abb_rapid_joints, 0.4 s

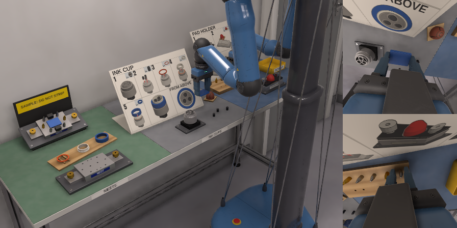R joints 1 3 94 0 -97 -1, 455 -221 38, 0 0 -100, 0 -100 0, 24. L joints -6 -22 132 0 -110 6, 289 194 117, 0 0 -100, 0 -100 0, 55. Torso joints 834. Base. Camera -966 1331 968, 69 -52 -50, -62 -78 -5
T_ROB_R: MoveAbsJ [0.8,3.0,94.4,0.0,-97.4,-0.7], vmax, fine, tool0;
T_ROB_R: g_MoveTo 24.2;
T_ROB_L: MoveAbsJ [-5.9,-22.0,131.9,0.0,-109.7,5.8], vmax, fine, tool0;
T_ROB_L: g_MoveTo 54.7;
Set_torso [833.6];
Set_base [0.0,0.0,0.0];

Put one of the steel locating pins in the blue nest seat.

T_ROB_R: MoveAbsJ [0.8,2.8,93.7,0.0,-96.5,-1.3], vmax, fine, tool0;
T_ROB_R: g_MoveTo 0.3;
T_ROB_L: g_MoveTo 44.9;
Set_base [-0.1,0.1,0.0];
